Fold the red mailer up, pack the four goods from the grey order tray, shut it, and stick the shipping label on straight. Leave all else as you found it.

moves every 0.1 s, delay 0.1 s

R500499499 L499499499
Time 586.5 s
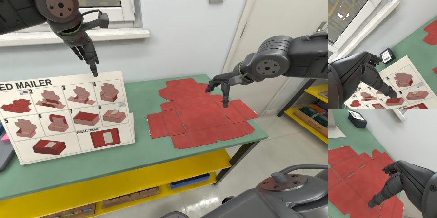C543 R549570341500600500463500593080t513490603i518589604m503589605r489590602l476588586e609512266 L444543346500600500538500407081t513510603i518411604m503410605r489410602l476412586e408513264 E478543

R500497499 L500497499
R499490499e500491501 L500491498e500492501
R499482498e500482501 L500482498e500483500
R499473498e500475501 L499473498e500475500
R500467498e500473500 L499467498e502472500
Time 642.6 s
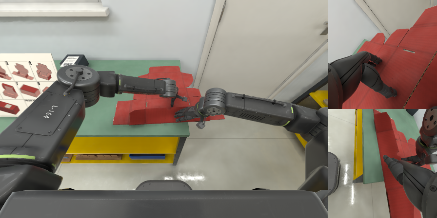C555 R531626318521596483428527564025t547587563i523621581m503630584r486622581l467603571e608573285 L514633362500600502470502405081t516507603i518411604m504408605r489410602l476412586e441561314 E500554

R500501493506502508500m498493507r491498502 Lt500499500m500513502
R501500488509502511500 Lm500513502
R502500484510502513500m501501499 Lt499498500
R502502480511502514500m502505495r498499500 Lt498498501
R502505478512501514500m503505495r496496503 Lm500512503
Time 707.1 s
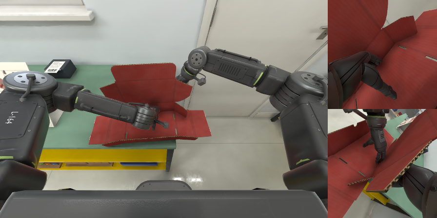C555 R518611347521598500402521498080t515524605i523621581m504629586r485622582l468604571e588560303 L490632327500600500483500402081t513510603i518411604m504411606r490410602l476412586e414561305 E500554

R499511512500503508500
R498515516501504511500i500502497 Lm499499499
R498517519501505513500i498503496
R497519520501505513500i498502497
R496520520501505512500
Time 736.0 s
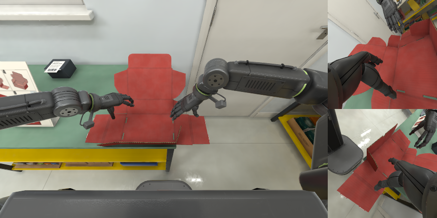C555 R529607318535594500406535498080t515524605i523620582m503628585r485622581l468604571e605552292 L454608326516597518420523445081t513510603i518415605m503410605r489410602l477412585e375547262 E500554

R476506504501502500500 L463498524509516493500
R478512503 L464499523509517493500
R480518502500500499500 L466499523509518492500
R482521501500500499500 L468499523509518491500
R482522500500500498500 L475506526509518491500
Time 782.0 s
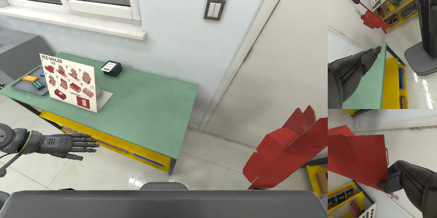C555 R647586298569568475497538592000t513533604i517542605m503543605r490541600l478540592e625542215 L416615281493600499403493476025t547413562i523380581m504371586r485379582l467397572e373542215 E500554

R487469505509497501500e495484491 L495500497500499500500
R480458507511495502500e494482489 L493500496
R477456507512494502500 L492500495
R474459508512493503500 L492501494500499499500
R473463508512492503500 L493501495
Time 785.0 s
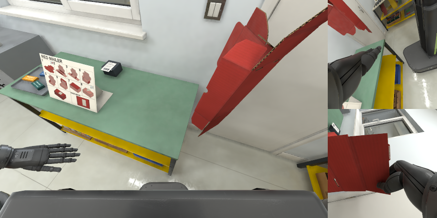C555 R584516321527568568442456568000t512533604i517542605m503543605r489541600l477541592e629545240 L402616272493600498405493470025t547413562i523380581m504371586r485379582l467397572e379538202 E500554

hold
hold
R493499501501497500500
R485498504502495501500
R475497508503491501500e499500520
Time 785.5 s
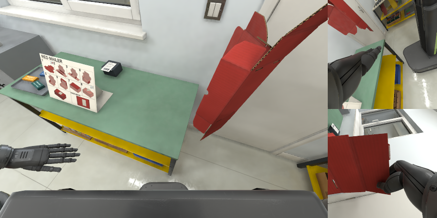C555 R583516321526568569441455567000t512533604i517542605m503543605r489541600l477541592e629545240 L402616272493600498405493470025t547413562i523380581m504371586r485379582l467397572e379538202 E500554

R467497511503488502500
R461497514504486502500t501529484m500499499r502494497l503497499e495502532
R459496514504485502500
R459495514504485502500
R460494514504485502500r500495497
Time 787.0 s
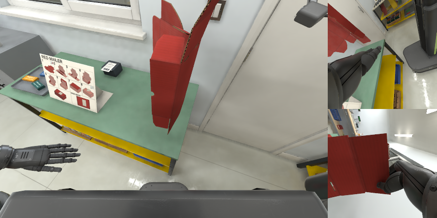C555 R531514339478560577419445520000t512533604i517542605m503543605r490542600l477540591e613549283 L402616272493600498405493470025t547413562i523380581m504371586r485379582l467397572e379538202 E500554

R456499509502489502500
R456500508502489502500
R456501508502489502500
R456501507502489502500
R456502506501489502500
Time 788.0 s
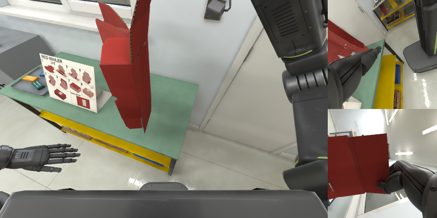C555 R492515347452556567419442491000t512533604i517542605m503543605r489542600l477540591e588550304 L402616272493600498405493470025t547413562i523380581m504371586r485379582l467397572e380538202 E500554

R456501499501490502500
R457501498501491502500
R457500498501491502500m500499500r500494496l504501499
R459500498501491502500
R465500498501492502500
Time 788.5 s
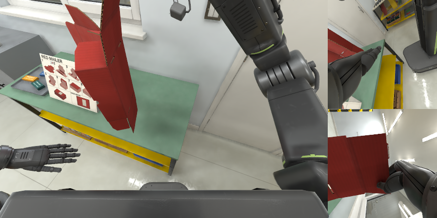C555 R473515347442555561422440480000t512533604i517542605m503544605r490543600l477542591e574551310 L402616271493600498405493470025t547413562i523380581m504371586r485379582l467397572e380538202 E500554

R472499499501494502500l504501499e477498504
R484499499
Rl504502500
hold
R501499498l503502500
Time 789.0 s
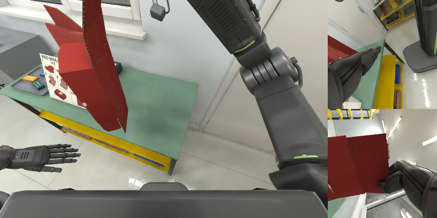C555 R463516347437553557425440474000t512533604i517542605m503544605r490543600l478545590e565550312 L402616271493600498405493470025t547413562i523380581m504371586r485379582l467397572e380538202 E500554

hold
R501499498500500501500
Rt502528485l500500499
R503502498
R504509499
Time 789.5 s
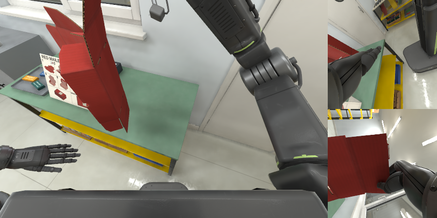C555 R463516347437553557425439474000t512533604i517542605m503544605r490544600l479547590e565550312 L402616271493600498405493470025t547413562i523380581m504371586r485379582l467397572e380538202 E500554

R506518499
R507527499t503528485l499500501
R508534498
R509537499
R512537500m501497498l499501501
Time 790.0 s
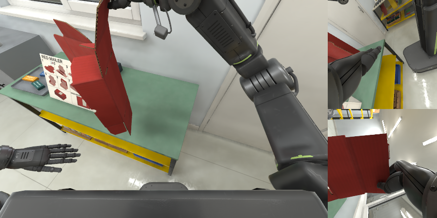C555 R465526347437553557425439474000t512533604i517542605m503544605r489544600l478547591e568556311 L402616271493600498405493470025t547413562i523380581m504371586r485379582l467397572e380538202 E500554

R516537501
R523531501
R531522502500499501500l500499500
R537514503
R539510504499498501500
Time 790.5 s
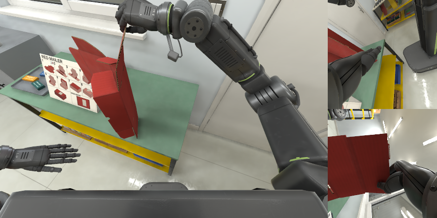C555 R474539348437552557426439474000t512533604i517542605m504544605r490543600l477547592e576567307 L402616271493600498405493470025t547413562i523380581m504371586r485379582l467397572e380538202 E500554

R540510505
R540510505500498501500
R540511505500499501500
R539511504
R539511504500500501500
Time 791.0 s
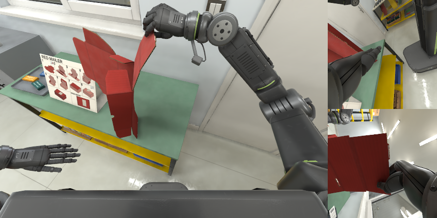C555 R490543350435551556427437473000t512533604i517543605m504543604r490541599l477547591e588573301 L402616272493600498405493470025t547413562i523380581m504371586r485379582l467397572e379538202 E500554

R539512504t503528485i498475484m500498500l500499500
R539513505500500501500e520511482
R538516504
R537517504499500501500
R536518504499499502500
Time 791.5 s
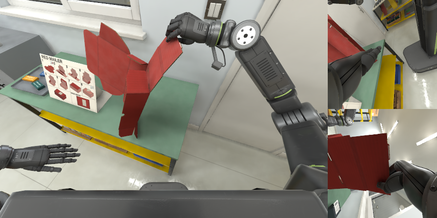C555 R506548352434550556428436473000t512533604i517543605m504543605r490541599l477546591e596578293 L402616272493600498405493470025t547413562i523380581m504371586r485379582l467397572e379538202 E500554

R535518505
R535519505500500502500
R535519505
R535519503500500501500
R536520503500500501500
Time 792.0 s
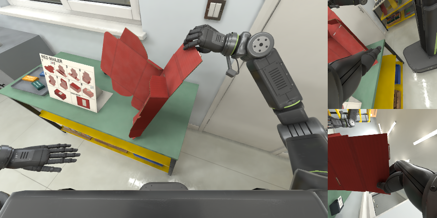C555 R521556354433549555430434473000t513533604i517542605m504543605r490542599l477546591e601585285 L402616272493600498405493470025t547413562i523380581m504371586r485379582l467397572e379538202 E500554

R535522502e509509483
R534523503500500501500
R533523504
R530521504499500501500
R524517503
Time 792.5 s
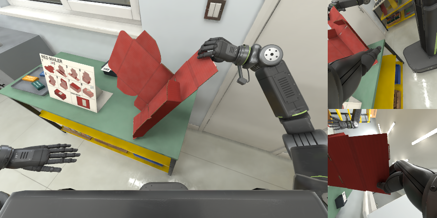C555 R536566356432548555431433473000t513533604i517542605m504543605r490542599l477546591e604589278 L402616272493600498405493470025t547413562i523380581m504371586r485379582l467397572e379538202 E500554

R517512502
Rm500498498l500499500
hold
hold
hold
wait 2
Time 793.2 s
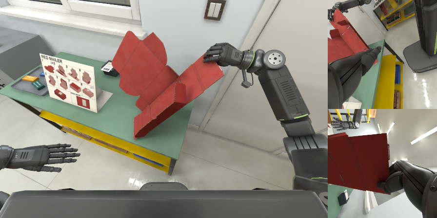C555 R541569357432548555431432474000t513533604i517542605m504543605r490542599l477545591e605591276 L402616272493600498405493470025t547413562i523380581m504371586r485379582l467397572e379538202 E500554

R501499498
hold
Ri498475483r501496498l501499500
R501499498
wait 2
R501501499 L500501499
R501505499e501504500 L500505499e500508500
R501512499e501511500 L500512499e500515500
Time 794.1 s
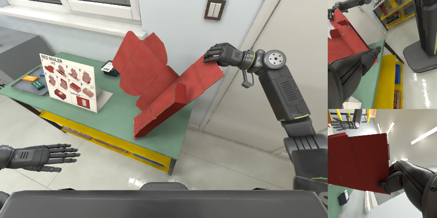C555 R541570357432548555431432474000t513533604i517542605m504543605r490542599l478544591e605591275 L402616272493600498405493470025t547413562i523380581m504371586r485379582l467397572e379538202 E500554

R500519499e500519501 L501519499e500522499
R500525499e499525500 L501525499e499525501
R500531499e498528499 L501531499e498527503
R500529499e499527499 L500529499e499526503
R500526499e500526500 L500527499e499526501
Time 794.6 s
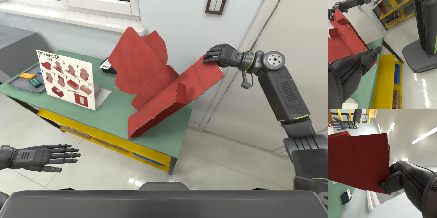C555 R541571357432548555431432474000t513533604i517542605m504543605r490542599l478544591e605591275 L402617272493600498405493470025t547413562i523380581m504371586r485379582l467397572e379539202 E500554

R501526498e500526500 L500526499e500526501
R501525498e500526500 L500525499e500526500
R501526499e500526500 L500525499e500526501
R500525499e499526501 L501526499e500526501
R500524499e500525501 L501525499e500526500
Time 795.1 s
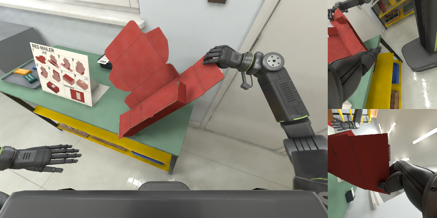C555 R541572357432548555431432474000t513533604i517542605m504543605r490542599l478544591e605591275 L402618272493600498405493470025t547413562i523380581m504371586r485379582l467397572e379539203 E500554

R500524499e500525501 L501524499e500526500
R500525499e500526501 L500525499e500526500
R501526499501500500500e500527501 L500526499e500527501
R501527499e500528501 L500527499e500528501
R501528499e500528500 L500528499e500529500
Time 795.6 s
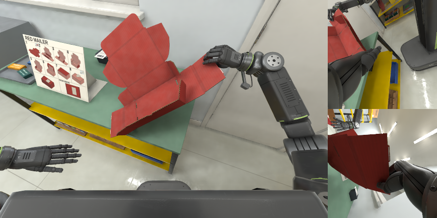C555 R541571357432548555431432474000t513533604i517542604m504543604r490541599l478544591e605591275 L402618272493600498405493470025t547413562i523380581m504371586r485379582l467397572e379539203 E500554

R500526499e500527501 L500526499e500528500
R500521498e500525502 L500522499e501527498
R500514498e500519502 L501515499e501521498
hold
hold
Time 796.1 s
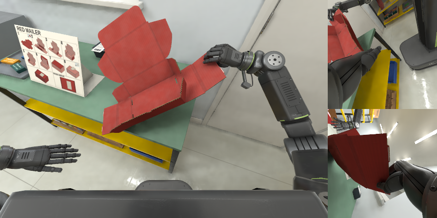C555 R541570357432548555431432474000t513533604i517542604m504543604r490541599l478544591e605591275 L402617272493600498405493470025t547413562i523380581m504371586r485379582l467397572e379539202 E500554

hold
R501502499
R502507499
R505513499500500501500
R507521499500500502500
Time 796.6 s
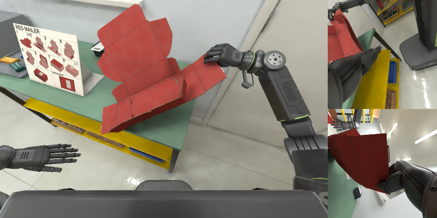C555 R542570357432548555431432473000t513533604i517542604m504543604r490541599l478544591e605591275 L402616272493600498405493470025t547413562i523380581m504371586r485379582l467397572e379539202 E500554

R509527500
R510531500500499503500
R511533500t503529484r500498499l500499500
R511533500500500503500e495512493
R511534501500500503500
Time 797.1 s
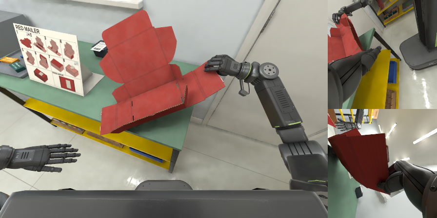C555 R545581357430546555434430473000t513533604i517542604m504543604r490541599l478544591e603596272 L402616272493600498405493470025t547413562i523380581m504371586r485379582l467397572e379539202 E500554

R511534501499500503500
R510533502499500503500
R509532501499500503500
R509532501500500504500
R509534500500500504500
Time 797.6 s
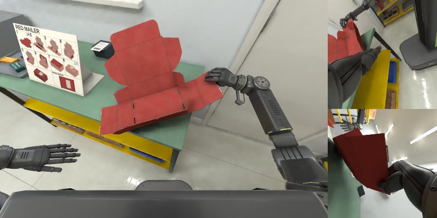C555 R549595358427542554438426474000t513533604i517542604m504543604r490541599l477543591e600601270 L402616272493600498405493470025t547413562i523380581m504371586r485379582l467397572e379539202 E500554

R509535500500500504500
R507535499500500503500e491507501
R504534499499500503500
R502529499
R501522499500500502500
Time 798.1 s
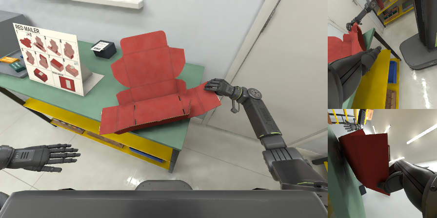C555 R553610358425538554442422474000t513533604i517542605m504542604r490540599l477543591e595605270 L402616272493600498405493470025t547413562i523380581m504371586r485379582l467397572e379539202 E500554

R501513499
R501506499500500500500
hold
hold
hold
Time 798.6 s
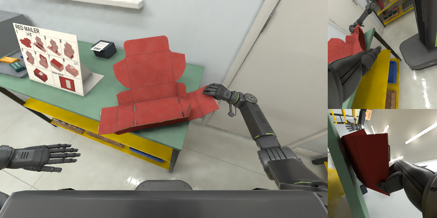C555 R553616358424537554444421475000t513533604i517542605m504542604r490540599l477543591e593606271 L402616272493600498405493470025t547413562i523380581m504371586r485379582l467397572e379539202 E500554

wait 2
Lt503502501i500501502
Lt516516510i498508509m500503503r500501502
R500499499 Lt518540525i497515514m500516512r501509509l501502503
Lt500564537i496527519m500529517r502514512l504507508
Lt464577534i497521514m500531515r504525516l508512512
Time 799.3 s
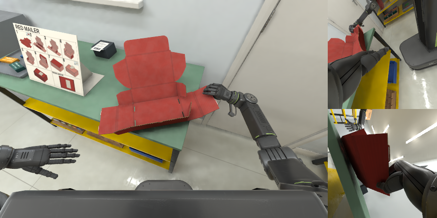C555 R553616358424537554444421475000t513533604i517542605m504542604r490540599l477543591e593606271 L402616272493600498405493470037t563435578i520390592m504380594r486383587l467398573e379539202 E500554

Lt451562519m500522508r503523512l508513511
Lt460538505i499508504m500513503r502516507
Lt479518497r501508503
hold
L502496502t497495500i500506502m500506500r500507501l501504502
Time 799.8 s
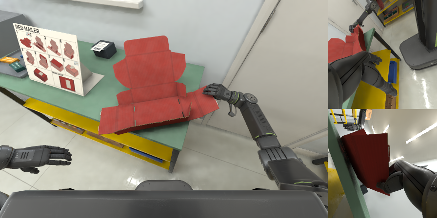C555 R553616358424537554444421475000t513533604i517542605m504542604r490540599l477543591e593606271 L402616272493600498405493470081t515508604i518410604m504410606r490409602l475412586e379539202 E500554

R500499500t501529484r500500501l500499500 L505490507500499499500t499492501i500505501l501503502
R500500501 L510482513500499498500t499491501i500505501r500505500
R499500501 L515474520501498497500t500494501i500504500m500504500r500504500
R498500501t502530484i498476485r500501501 L519467525502498497500t500495500i500505500m500504500r500504500l500502501
R498500501r500499500l500499500 L521464527502498497500t500495500m500504500r500504500l500503502
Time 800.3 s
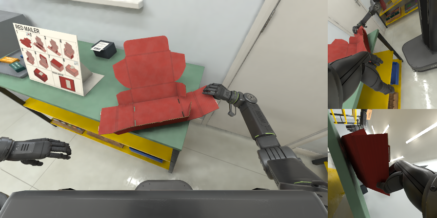C555 R553616359424537554444421475000t513533604i517542605m504542604r490540600l477542591e592606271 L405610277496600498405495468070t513500605i518418606m504416606r490417602l476415588e378539204 E500554

R498500501r500500501 L523466527501498497500i500504500m500504500r500504500
R498499501 L526471527501498497500t500496500i500504500m500504500r500504500l501503501
R498499501r500498499l500499500 L531479528501498497500t500495500i500504500m500505500r500504500l501505502
R498499501 L535488530i500504500m500505500r500504500l500505502
R498500501 L538495532501498499500t500496500i500504500m500505500r500505500l500505501
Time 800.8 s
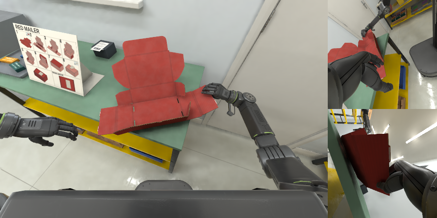C555 R552616359424537554444421475000t513533604i517543605m504542604r490540600l477541591e592606272 L416598289499600500406499465056t513493605i518425606m504423606r490423602l477423591e375541212 E500554

R498500501 L539498534t500497500i500504500m500505500r500505500l500505501
R498499501 L540498534t500496500i500504500m500505500r500505500l500504500
R498499501 L540498532501498499500i500504500m500505500r500505500l499501499
R498499500 L540497531t500497500i500504500m500505500r500505500l499499499
R498499500 L540497531501498500500t500497500i500505500m500505500r500505500l499498498
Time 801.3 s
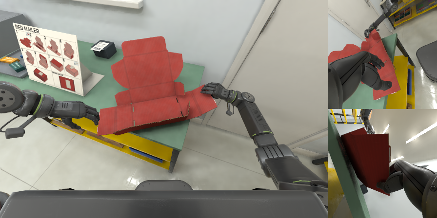C555 R551616360424537553444421475000t513533604i517542605m504542604r490540600l477540591e591606273 L433597303500600499407499463045t513488605i518431606m504431606r490430602l478432593e370547233 E500554

R498499500 L539497532501498500500t500497500i500505500m500505500r500505500
R498499501 L539497531t500496500i500505500m500505500r500505500
R498499501 L539497531501498500500t500496500i500506500m499506500r500505500l500493499
R497499501 L540497530t500496500i500506500m499506500r500505500l500494500e517514554
L539499530501498500500t500496500i500506500m500506500r500505500
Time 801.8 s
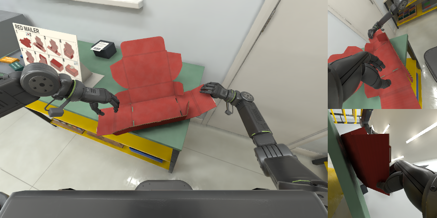C555 R550616361424537554444421475000t513533604i517542605m504542604r490540600l477540591e590606273 L449595317499600500408499461032t513483605i518438606m503439606r490438602l477426592e373556257 E500554

R497500500 L538503530t500496500i500506500m500506500r500505500
R498499501 L536512528501498500500t500496500i500506500m500506500r500505500
R497499501 L532524523t500495500i500506500m500506500r500506500
R498499501 L529534519t500495500i500506500m500506500r500505500
R497499501 L527539518t500496500i500506500m500506500r500506500
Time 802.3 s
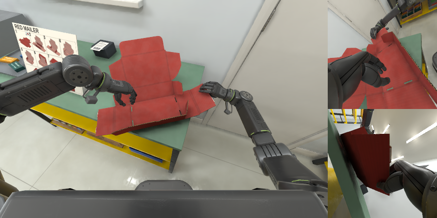C555 R548616361424537554444421475000t513533604i517542605m504542604r490540600l477540591e590606274 L465600328499600500409499459017t513477605i518447606m503448606r490446602l477424592e382561276 E500554

R497499501 L526540518501499500500t500495500i500506500m500506500r500506500
R497500501 L525540518t500495500i500507500m500506500r500506500
R497500500 L522537516t500495500i500507500m500506500r500506500
L518530513t500495500r500506500
R498499499 L513521508t500495500m500503499
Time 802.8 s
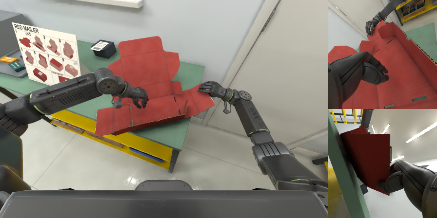C555 R547616362424537553444421475000t513533604i517542605m504542604r490540600l477540591e589606274 L475615336500600500409500458001t513470605i518457606m503457606r490454603l477424592e391569286 E500554

L507512504t500495500
Lt500495499
Lt501489496i499504498m500502499
Lt502480491i499510496m501505498l500501500
Rt501530484m499499500r501498499l500499500 Lt505468481i498517491m501509495l500502501
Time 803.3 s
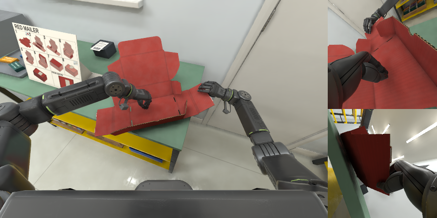C555 R547616362424537553444421475000t513533604i517542605m504542604r490540600l477540591e589606274 L478620338500600500409500458000t512466604i517459605m503459605r490458603l477425592e395572288 E500554

Lt506465477i498520489m501509494
L500502498t506471482i497517491m500508495l500502500
L501504498t507471480i497518489m500510494l500501500
Rm501500500l500501500 L502508498e502501501
L503512497i497518490l500501500
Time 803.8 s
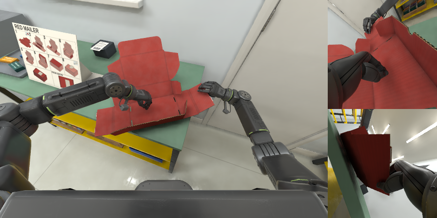C555 R547616362424537553444421475000t513533604i517542605m503543605r491540600l477540591e589606274 L478621338500600500409500458000t512460602i518461604m506458605r490458603l477427592e395573288 E500554

L502514497
L502515496
Rm500498499 L502514497l500501500
L503514497t506474483i498516491m499510495
L502512497
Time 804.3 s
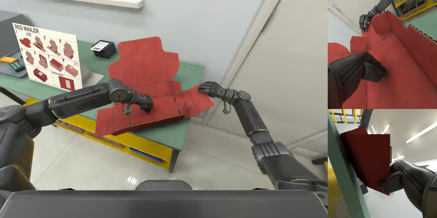C555 R547616362424537553444421475000t513533604i517542605m504543605r491540600l477541591e589606274 L479627337500600500409500458000t512459602i518461604m505458605r490458603l477429592e396575288 E500554

L502511497t506472481i497517490m499510495
L501509497l500501500
Li498517490
L500509497
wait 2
R499496500501500497500
R497493499502500494500
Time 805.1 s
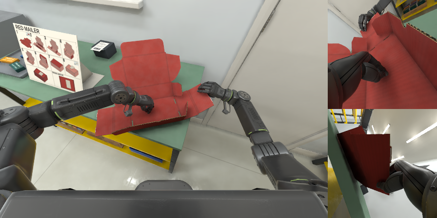C555 R547617362424537553444421475000t513533604i517542605m504543605r491540600l477541591e588606275 L480628337500600501409501458000t511460602i518463604m505460604r490458603l477431592e397576289 E500554

R495488498503500489500
R493485498504500486500e517491495
R491484498505500483500
R490484497505500482500
R489485497505500482500
